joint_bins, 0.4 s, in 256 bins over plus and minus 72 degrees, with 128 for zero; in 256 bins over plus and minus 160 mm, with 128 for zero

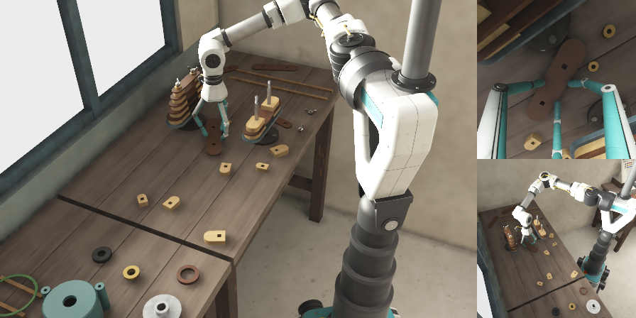R joints 79 98 -100 96 -90 67 5, 336 -571 20, 0 1 -100, -99 12 0, 54, tips 0 -35 199, 28 18 198, -27 18 198. Torso joints 360. Base. Camera 481 841 1051, -12 -77 -63, -98 17 -3

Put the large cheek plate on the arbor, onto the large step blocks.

129 130 132 130 128 133 128 58 128 128 128 128 128 128 128 128 128 128 128 128 128
